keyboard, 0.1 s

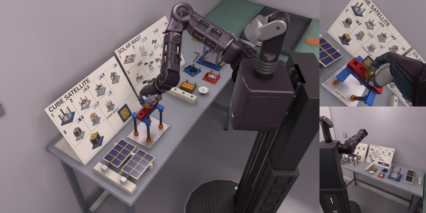R -53 911 904, 1 100 -2, -88 1 48, 23, tips 12 22 104, 20 57 105, 5 58 105, -9 35 48, -18 35 43. Base. Camera 1099, 0 71 70, 100 0 0

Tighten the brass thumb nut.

> a1 w1 e12 x15 thumb 0 -1 0 middle 0 1 1 ring 0 1 -1
